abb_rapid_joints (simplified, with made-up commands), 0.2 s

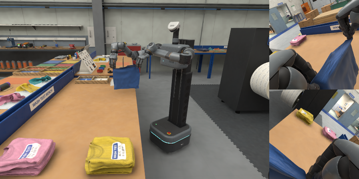R joints 65 34 -29 73 69 -72 -12, 736 -90 267, 9 11 -99, 66 74 14, 0, tips 12 47 122, 23 46 123, 6 55 128, -13 48 121. L joints 73 54 -63 130 42 -96 110, 545 28 279, 23 -19 -95, -93 -35 -15, 0, tips 16 -46 121, 24 -58 125, 6 -55 124, -13 -49 121. Torso joints 650. Base. Camera 1422 1278 606, -52 -78 -35, -83 55 1
T_ROB_R: MoveAbsJ [64.8,33.8,-29.2,73.5,69.0,-72.3,-11.6], v10, fine, tool0;
T_ROB_R: g_MoveTo 0.0;
T_ROB_R: Set_thumb [11.9,46.9,121.8];
T_ROB_R: Set_index [23.4,46.0,123.4];
T_ROB_R: Set_middle [5.6,54.8,127.7];
T_ROB_R: Set_ring [-12.6,47.9,121.2];
T_ROB_L: MoveAbsJ [73.1,54.1,-63.3,130.5,41.9,-96.0,110.5], v10, fine, tool0;
T_ROB_L: g_MoveTo 0.0;
T_ROB_L: Set_thumb [16.3,-46.0,120.7];
T_ROB_L: Set_index [24.4,-57.6,125.3];
T_ROB_L: Set_middle [5.6,-54.7,123.9];
T_ROB_L: Set_ring [-12.7,-49.0,121.1];
Set_torso [650.3];
Set_base [0.0,0.0,0.0];

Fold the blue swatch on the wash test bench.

T_ROB_R: MoveAbsJ [64.8,32.2,-29.8,71.4,68.0,-69.7,-12.5], v80, fine, tool0;
T_ROB_R: Set_thumb [21.8,75.9,106.3];
T_ROB_R: Set_index [21.8,28.8,114.0];
T_ROB_R: Set_middle [5.6,38.3,118.5];
T_ROB_R: Set_ring [-13.1,47.7,121.2];
T_ROB_L: MoveAbsJ [71.0,56.3,-64.0,131.0,39.6,-93.5,109.2], v100, fine, tool0;
T_ROB_L: Set_thumb [20.8,-69.5,108.0];
T_ROB_L: Set_index [22.3,-36.8,116.3];
T_ROB_L: Set_middle [5.6,-46.1,119.8];
T_ROB_L: Set_ring [-12.8,-49.0,121.1];
Set_base [-0.2,0.0,0.0];
